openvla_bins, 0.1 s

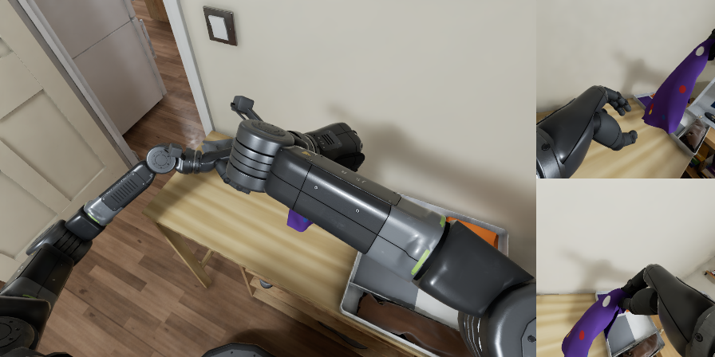R 119 -32 536, 26 34 91, 83 -55 -3, 0, tips 15 41 126, 24 51 126, 5 47 125, -10 43 56, -22 41 51. L -38 7 730, 72 68 9, -64 72 -28, 37, tips 15 -21 124, 24 -73 126, 6 -73 125, -10 -40 66, -21 -39 60. Base. Camera 1613, -5 -58 -81

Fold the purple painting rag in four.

127 128 128 127 136 137 0 128 128 128 128 128 128 128 128 128 128 128 128 128 128 128 125 127 131 126 128 126 98 128 128 128 128 128 128 128 128 128 128 128 128 128 128 128 128 128 128
